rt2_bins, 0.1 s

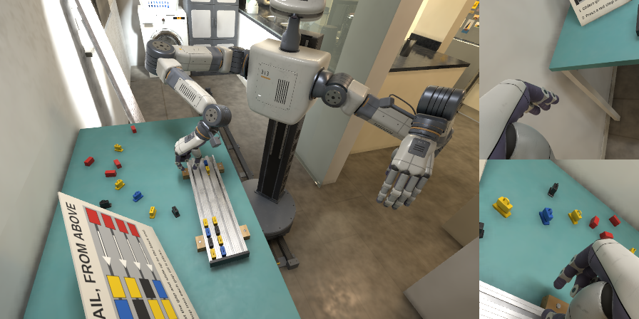R 531 -106 76, 0 0 -100, 70 -72 0, 15, tips 15 26 124, 15 68 126, 6 43 74, -10 40 66, -22 39 59. L 406 463 240, 0 0 -100, -100 0 0, 96, tips 15 12 123, 21 -106 124, 4 -106 125, -13 -107 122, -28 -104 102. Base. Camera 973 347 663, -66 -37 -66, -54 84 7

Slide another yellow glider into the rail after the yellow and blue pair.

0 148 127 128 128 128 123 217 128 128 128 128 128 128 128 128 128 128 128 128 128 128 128 128 128 128 128 128 128 0 128 128 128 128 128 128 128 128 128 128 128 128 128 128 128 128 128 128
